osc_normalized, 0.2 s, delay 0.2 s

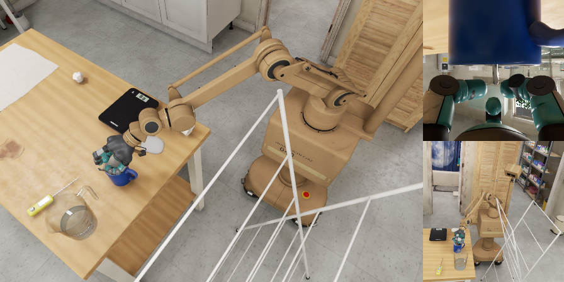R 750 -509 992, 79 -37 -50, 59 68 43, 21, tips 0 -21 110, 18 11 110, -18 11 110. Camera 936 63 1855, -45 -32 -84, -57 82 0

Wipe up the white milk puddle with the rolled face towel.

[-0.128, 0.022, 0.079, 0.058, 0.064, -0.039, 0.67, 0.000, 0.000, 0.000, 0.000, 0.000, 0.000, 0.000, 0.000, 0.000]
